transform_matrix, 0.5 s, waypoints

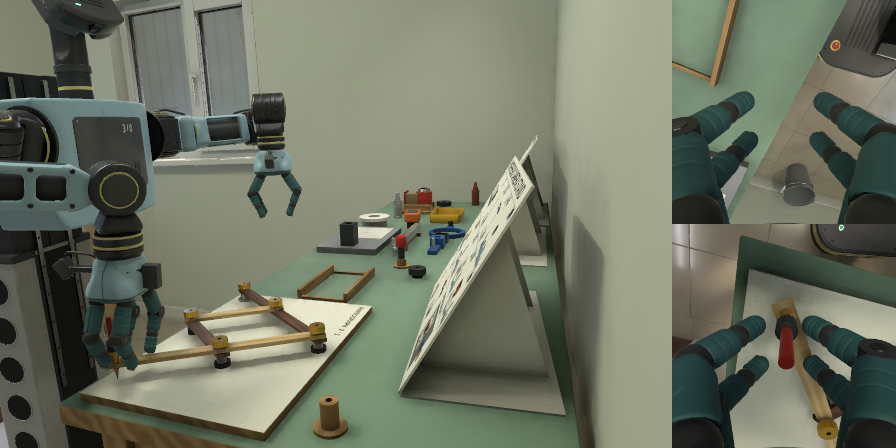R 326 -312 44, -5 -2 -100, -8 100 -2, 27, tips 19 -21 131, 19 22 131, -19 24 131, -19 -21 131. L 376 177 149, 0 -1 -100, -97 -25 0, 44, tips 18 30 131, 19 -30 131, -19 -30 131, -19 30 131. Base. Camera 743 -838 326, -22 96 -20, 98 21 -5
right matrix: -0.995 -0.082 -0.054 0.326 -0.081 0.997 -0.021 -0.312 0.056 -0.017 -0.998 0.044; gripper: 0.027; thumb: 0.019 -0.021 0.131; index: 0.019 0.022 0.131; middle: -0.019 0.024 0.131; ring: -0.019 -0.021 0.131
left matrix: 0.249 -0.969 0.001 0.376 -0.969 -0.249 -0.006 0.177 0.006 0.000 -1.000 0.149; gripper: 0.044; thumb: 0.018 0.030 0.131; index: 0.019 -0.030 0.131; middle: -0.019 -0.030 0.131; ring: -0.019 0.030 0.131
base: 0.000 0.000 0.000

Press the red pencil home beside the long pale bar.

right matrix: -0.995 -0.082 -0.054 0.326 -0.081 0.997 -0.021 -0.312 0.056 -0.017 -0.998 0.054; index: 0.019 0.021 0.131; middle: -0.019 0.022 0.131
left matrix: 0.236 -0.972 0.001 0.376 -0.972 -0.236 -0.002 0.177 0.002 -0.001 -1.000 0.148; gripper: 0.045
base: 0.000 0.000 -0.001
